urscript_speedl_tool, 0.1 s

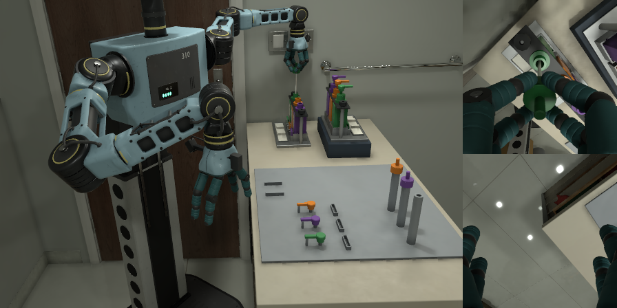R -39 472 768, 0 100 0, 63 0 78, 112, tips 19 -66 131, 19 66 131, -19 66 131, -19 -66 131. L 256 444 1774, 0 100 0, 74 0 -67, 3, tips 19 9 130, 19 -10 130, -19 -11 130, -19 10 130. Base. Camera 720, -2 43 90, 100 4 0

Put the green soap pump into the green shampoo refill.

speedl(in_tool([0.000, 0.000, 0.000, 0.00, 0.00, 0.00]), a=5) # right
rq_move(0) # right
set_thumb([0.000, 0.000, 0.000]) # right
set_index([0.000, 0.000, 0.000]) # right
set_middle([0.000, 0.000, 0.000]) # right
set_ring([0.000, 0.000, 0.000]) # right
speedl(in_tool([0.000, 0.003, 0.116, 0.01, -0.01, -0.44]), a=5) # left
rq_move(255) # left
set_thumb([0.000, -0.010, -0.006]) # left
set_index([0.000, 0.015, -0.010]) # left
set_middle([0.000, 0.015, -0.007]) # left
set_ring([0.000, -0.015, -0.005]) # left
set_base([0.000, 0.000, 0.00])
